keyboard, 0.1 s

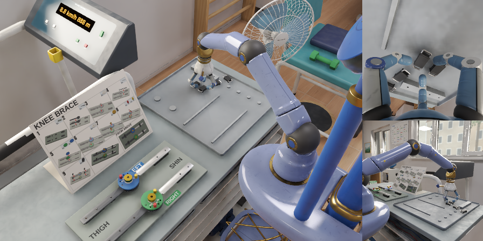R 115 1107 1302, 0 100 -1, -76 1 65, 47, tips 0 -32 133, 27 15 133, -27 16 133. Base. Camera 1138, 1 72 69, 100 -1 0

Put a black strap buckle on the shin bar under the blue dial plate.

> a1 x1
